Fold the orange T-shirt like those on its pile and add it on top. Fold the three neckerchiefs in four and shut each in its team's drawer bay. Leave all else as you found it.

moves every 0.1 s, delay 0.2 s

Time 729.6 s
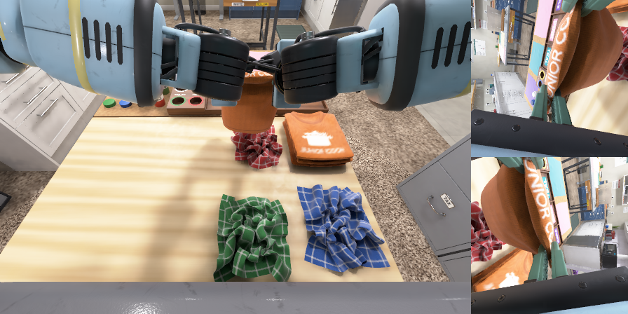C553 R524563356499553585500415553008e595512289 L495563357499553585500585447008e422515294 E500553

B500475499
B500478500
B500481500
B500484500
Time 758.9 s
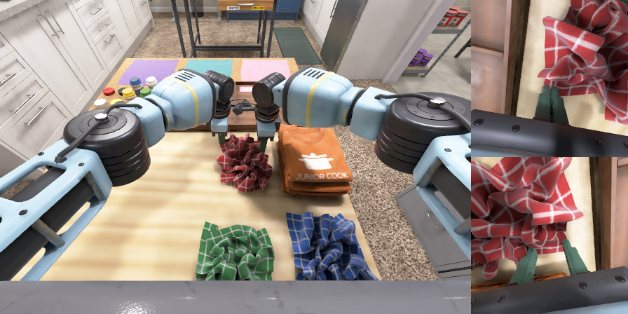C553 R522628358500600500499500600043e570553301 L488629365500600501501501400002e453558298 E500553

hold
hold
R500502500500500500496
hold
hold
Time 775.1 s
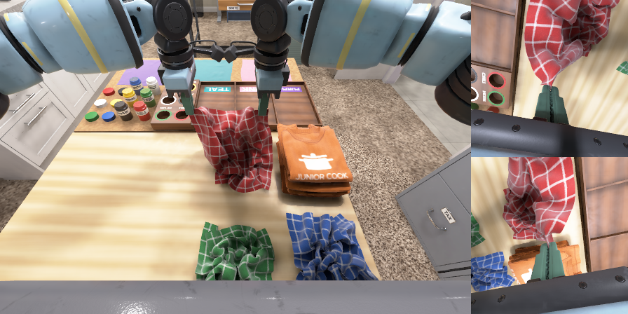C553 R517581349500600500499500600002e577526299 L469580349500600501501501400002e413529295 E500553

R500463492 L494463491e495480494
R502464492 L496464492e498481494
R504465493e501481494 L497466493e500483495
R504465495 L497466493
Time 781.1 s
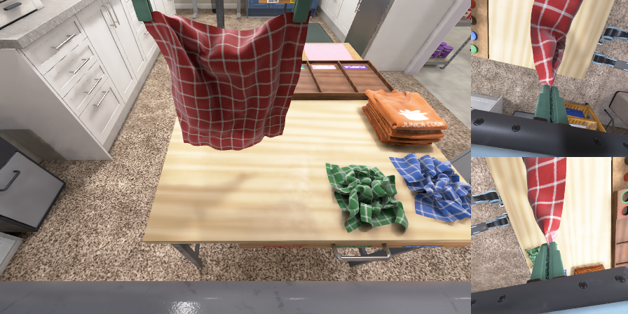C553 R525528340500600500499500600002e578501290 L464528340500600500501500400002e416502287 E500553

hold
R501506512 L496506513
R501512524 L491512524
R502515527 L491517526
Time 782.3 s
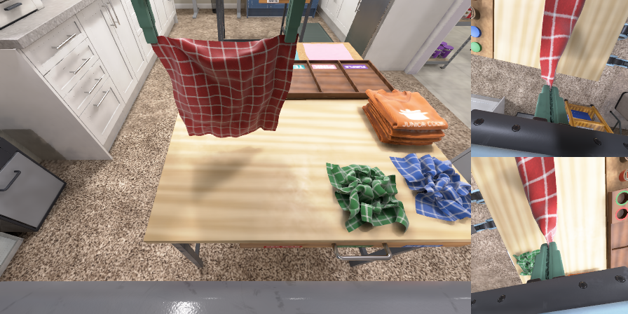C553 R527544356500600500499500600002e570511295 L458544355500600500501500400002e419512292 E500553

R501519500 L497519499e490507500
R501520496 L498520496
R501521491 L499522492
R501521485 L499522485
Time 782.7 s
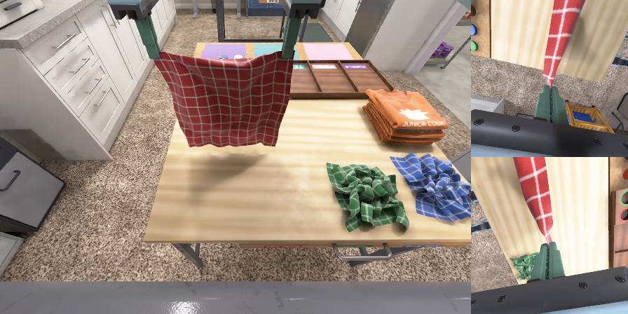C553 R527552355500600500499500600002e574514296 L456553355500600500501500400002e415514292 E500553

R501522480 L499523479
R501523477 L501524477
R501523477 L502524476
R501524475e521505496 L501524474e481506492
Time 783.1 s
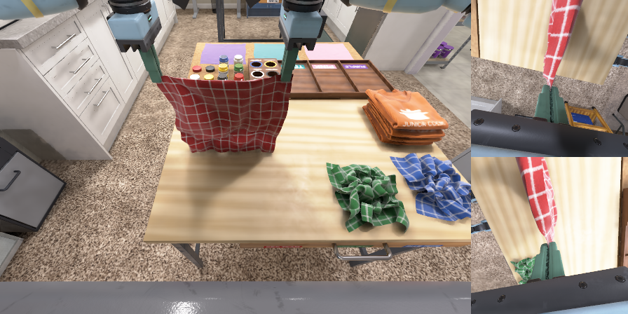C553 R528562347500600500499500600002e584517295 L456563347500600501501501400002e405519290 E500553

R501525473 L500523472
R500525469 L500523470
R500526467 L499525469
R500526466 L499524467
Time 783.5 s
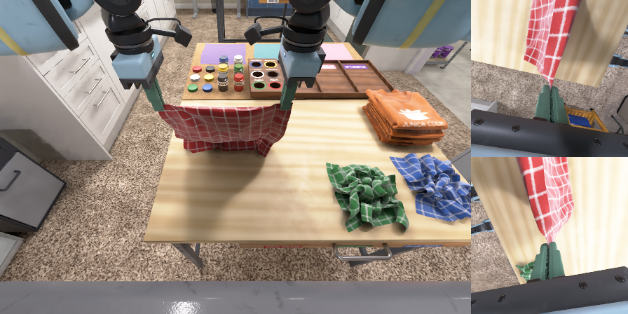C553 R528573335500600500499500600002e593521293 L457574335500600501501501400002e396522286 E500553

R500525466e514506495 L499523465e484506491
R501521467 L499520467
R502516469 L499517470
R502515472 L500515473
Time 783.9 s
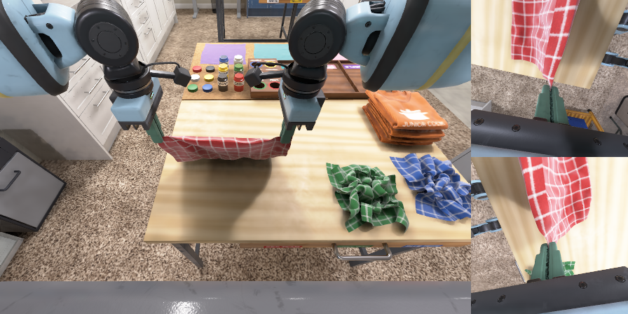C553 R528583322500600500499500600002e599524292 L456583322500600501501501400002e390525283 E500553

R501515474 L501514475
R500514476 L501513476
R499512477 L501514477
R500510478e502500498 L501513478e496502498
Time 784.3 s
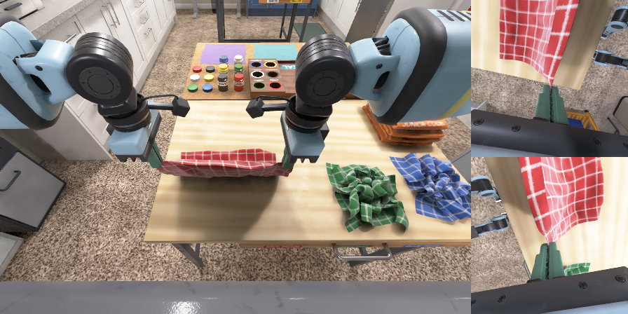C553 R529591309500600500499500600002e604527290 L457590308500600501501501400002e385529280 E500553

R501509478 L500511478
R500509479 L500508479
R499510480 L500508480
R499507482 L500508482
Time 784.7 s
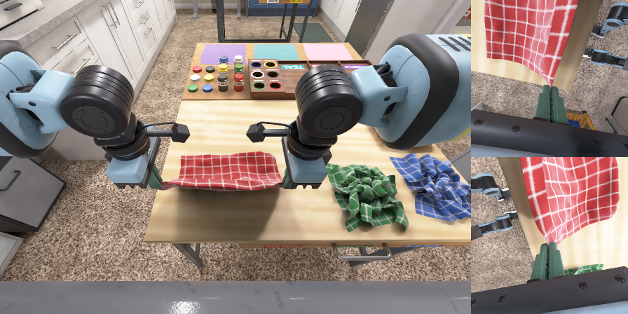C553 R529595299500600500499500600002e605528290 L457595299500600501501501400002e383530278 E500553

R500504484 L499507483
R500502491 L499504490499500500500
hold
R500500500 L501500500
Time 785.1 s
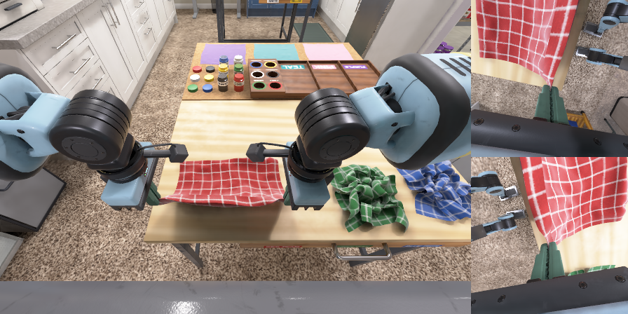C553 R529597293500600500499500600002e605529290 L457598292500600500501500400002e382532278 E500553

hold
L500500500
R500498501 L500499501
R499488510 L499489510
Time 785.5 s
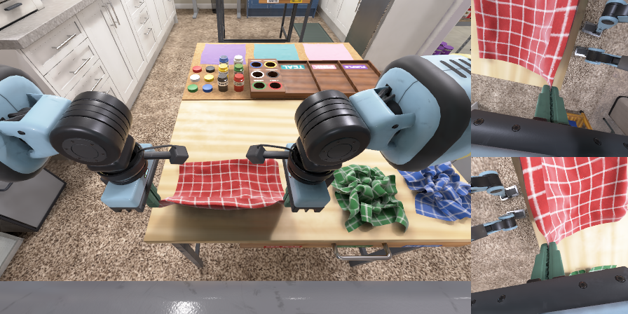C553 R529597293500600500499500600002e605529290 L457598292500600500501500400002e382532278 E500553

R498477520 L499477520
R499472525 L499472524e504484500
R500472526 L500472525
R500472526e495485499 L500472527
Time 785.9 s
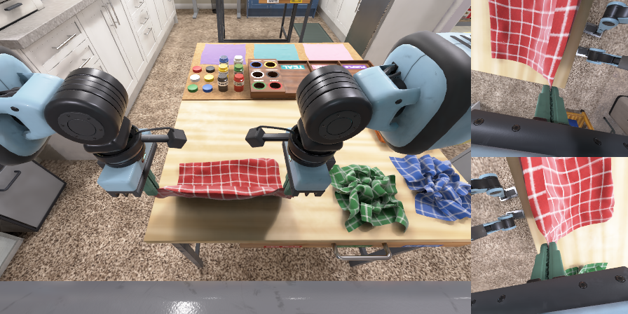C553 R529589300500600500499500600002e605526289 L457590299500600499501499400002e383528278 E500553

R500473526 L500474528
R501474527 L501475528
R501475527 L502476528
R500476528 L502474528
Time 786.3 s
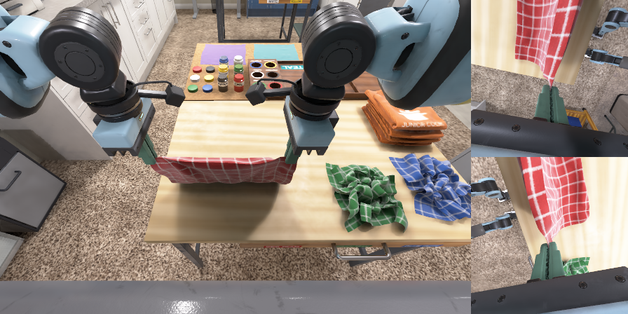C553 R529578312500600500499500600002e603521289 L457579311500600499501499400002e386524280 E500553

R500477530 L501473528
R500475531 L500472529
R500473532e483488503 L499471531e516486506
R500474530 L498471531
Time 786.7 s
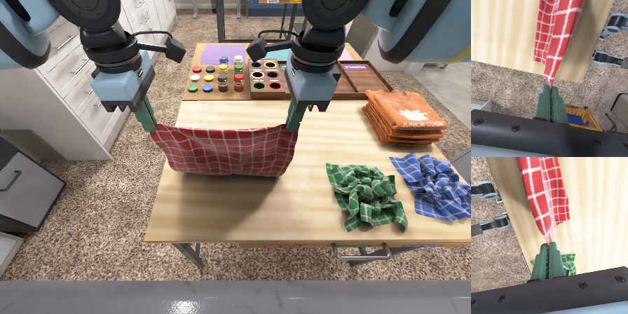C553 R529567325500600499499501600002e598518291 L457567324500600499501499400002e392520283 E500553

R499477527 L497474529
R499480527 L499480527
R500485527 L501487525
R501490524 L501492523
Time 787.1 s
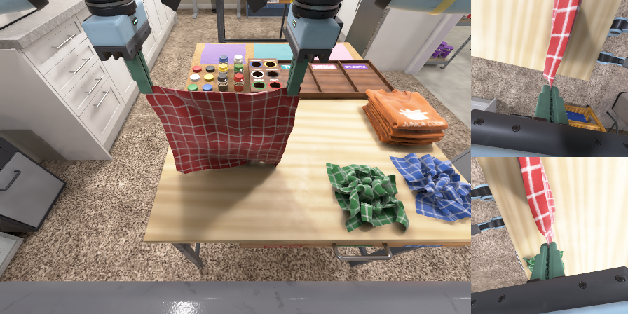C553 R528555337500600499499501600002e590513292 L456555337500600499501499400002e400514286 E500553

R501495521 L501494521
R500496520 L500495520
R499495519e483497503 L500496519e515496505
R499495518 L500497518
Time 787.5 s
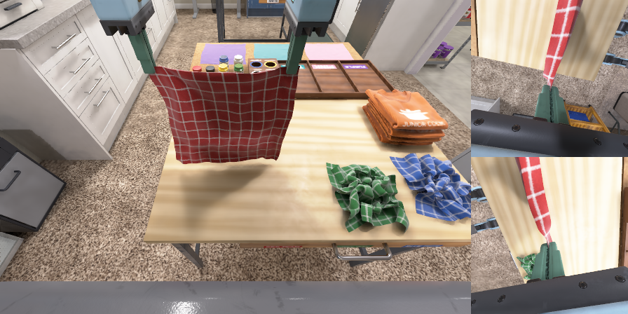C553 R528552347500600499499501600002e582513294 L456552346500600499501499400002e408514289 E500553

R500496517 L500497516
R501498516 L500498515
R501498515 L501497514
R500498512 L501498512
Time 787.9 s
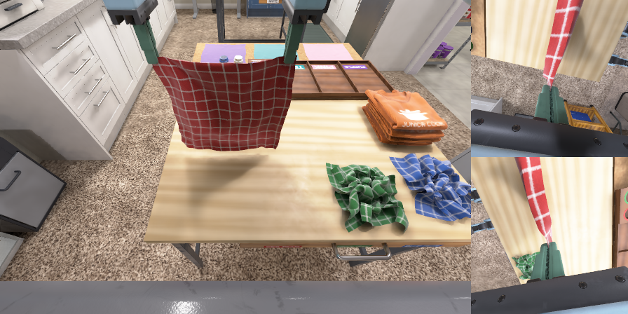C553 R528551355499600499499501600002e575513296 L456551354500600499501499400002e414514292 E500553

R499499510 L500499510
R499500506 L499500506
hold
hold
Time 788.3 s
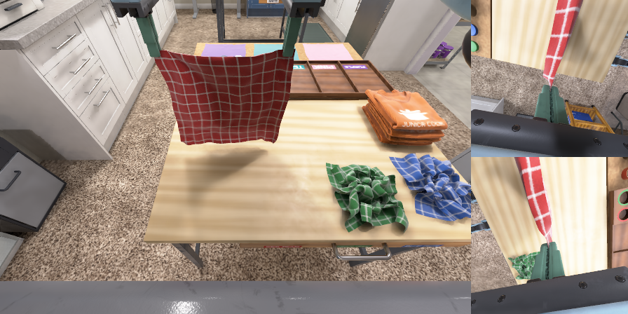C553 R528550359500600500499500600002e570514296 L456550358500600499501499400002e419514293 E500553

hold
hold
hold
hold
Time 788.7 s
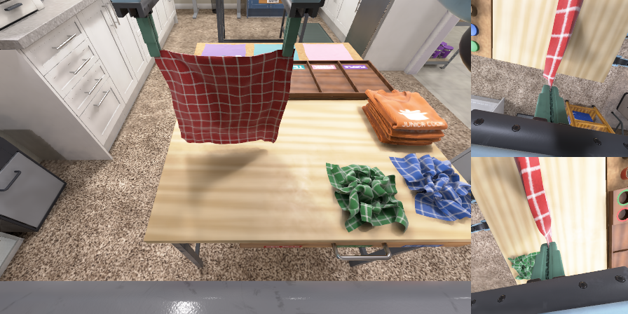C553 R528550359500600500499500600002e570514297 L456550358500600500501500400002e419514293 E500553

hold
hold
hold
hold
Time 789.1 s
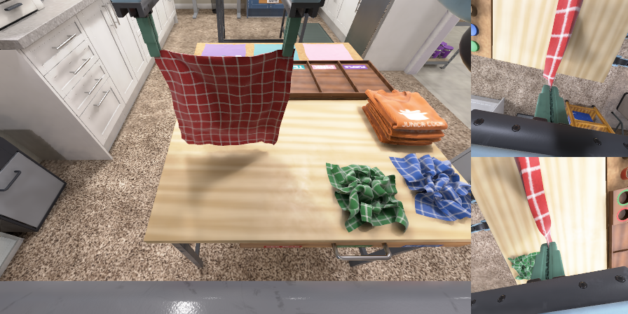C553 R528550359500600500499500600002e570514297 L456550358500600500501500400002e419514293 E500553

hold
hold
hold
hold
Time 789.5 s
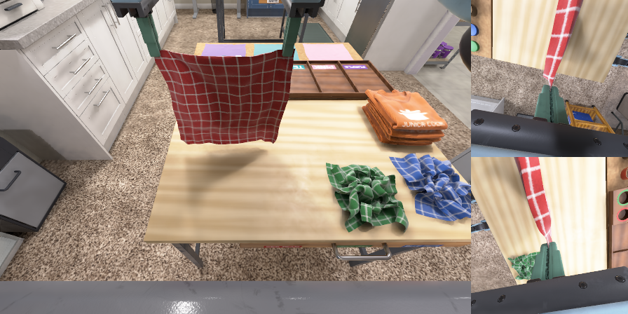C553 R528550359500600500499500600002e570514297 L456550358500600500501500400002e419514293 E500553

hold
hold
hold
hold
hold
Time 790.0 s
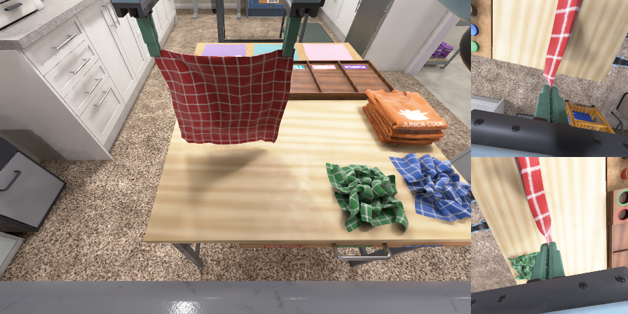C553 R528550359500600500499500600002e570514297 L456550358500600500501500400002e419514293 E500553

hold
hold
hold
R500499498 L500499498
R499498483 L501499484
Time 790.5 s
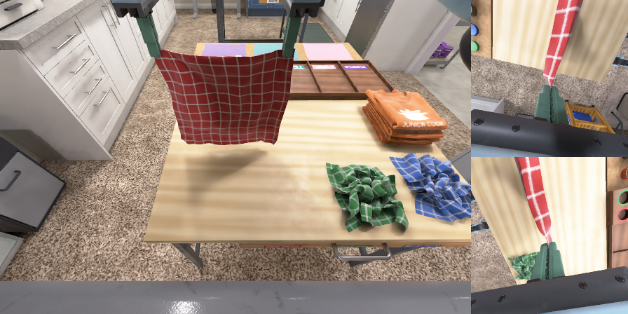C553 R528550359500600500499500600002e570514297 L456550358500600500501500400002e419514293 E500553

R499496467e534491492 L501499469
R501495457e538490489 L500498459
R504496452e538492487 L500497454e467494483
R504499452 L500498454e470494483
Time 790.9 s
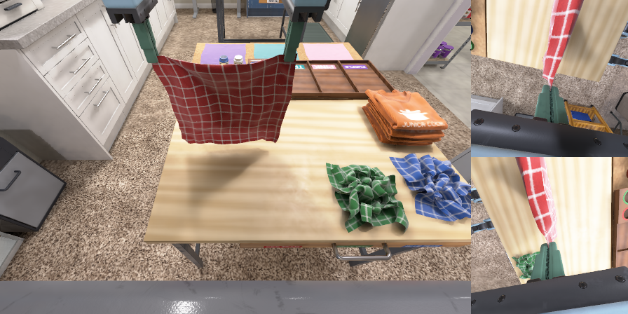C553 R528549349500600501499499600002e577512295 L457550349500600500501500400002e412514291 E500553

R502501453 L500498454e473495484
R500501456 L499499456
R500501459 L499500458
R501499461 L499500461
